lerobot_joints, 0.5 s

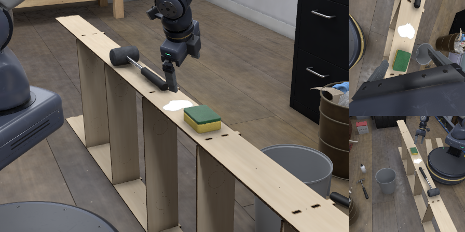R joints 52 39 103 47 34 6, 401 -289 637, 46 9 -89, 89 -14 44, 110. Torso joints 261. Camera -762 -752 1078, 84 36 -41, 38 -92 -1
{"j1.pos": 52.2, "j2.pos": 39.0, "j3.pos": 102.8, "j4.pos": 47.3, "j5.pos": 34.2, "j6.pos": 5.5, "grip.pos": 100, "t1.pos": 260.7}

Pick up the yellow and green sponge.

{"j1.pos": 47.8, "j2.pos": 40.0, "j3.pos": 104.1, "j4.pos": 36.0, "j5.pos": 20.4, "j6.pos": 0.7, "grip.pos": 100, "t1.pos": 260.7}
